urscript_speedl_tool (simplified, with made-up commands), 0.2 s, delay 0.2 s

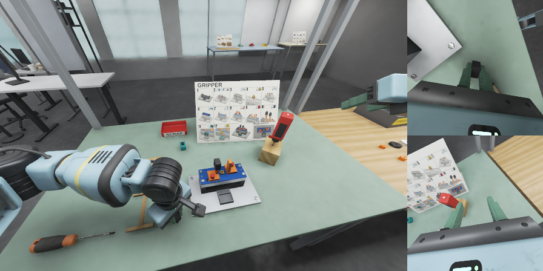R 422 175 331, 10 70 71, 99 0 -15, 54. L -87 467 162, 0 100 0, -61 0 -79, 17. Base. Head 0 40. Camera 488, 0 64 76, 100 0 0

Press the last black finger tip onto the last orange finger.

right: speedl(in_tool([0.000, 0.000, 0.000, 0.00, 0.00, 0.00]), a=5)
right: rq_move(130)
left: speedl(in_tool([0.001, -0.004, -0.108, 0.00, 0.00, 0.00]), a=5)
left: rq_move(255)
set_base([0.000, 0.000, 0.00])
set_head([0.00, 0.00])
